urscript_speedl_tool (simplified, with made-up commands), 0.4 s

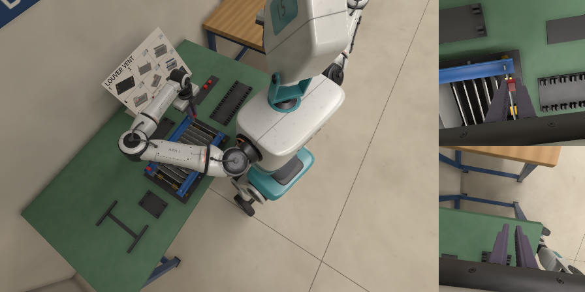R 193 774 893, 1 100 0, 85 -1 -53, 13. L -191 828 517, 0 100 1, 55 -1 84, 15. Base. Camera 929, -7 92 38, 100 7 0

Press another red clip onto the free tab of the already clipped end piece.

right: speedl(in_tool([0.000, 0.000, 0.000, 0.00, 0.00, 0.00]), a=5)
right: rq_move(229)
left: speedl(in_tool([-0.107, -0.219, -0.028, 0.00, 0.00, 0.00]), a=5)
left: rq_move(255)
set_base([0.000, 0.000, 0.000])
